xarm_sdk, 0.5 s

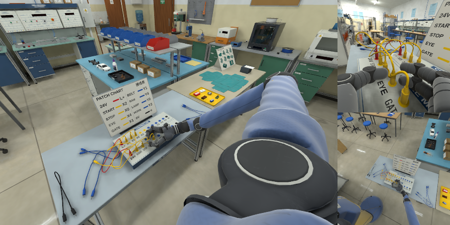R 627 -377 76, 49 85 -21, 87 -50 0, 22, tips 0 -23 158, 15 22 160, -15 21 160. Base. Head -44 38. Camera 115 -70 756, 56 -55 -62, -70 -71 0
arm.set_servo_cartesian([626.7, -377.5, 75.8, -179.8, -78.0, 59.7])
arm.set_gripper_position(123)
arm.move_thumb(0.0, -23.1, 158.4)
arm.move_index(15.2, 21.7, 160.2)
arm.move_middle(-15.2, 21.2, 159.7)
base.move(0.0, 0.0, 0.0)
head.move(-44.5, 38.1)

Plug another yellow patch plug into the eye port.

arm.set_servo_cartesian([621.9, -384.2, 101.1, -179.8, -78.0, 59.7])
arm.set_gripper_position(117)
arm.move_thumb(0.0, -22.1, 158.4)
arm.move_index(15.2, 21.6, 160.0)
arm.move_middle(-15.2, 22.2, 159.4)
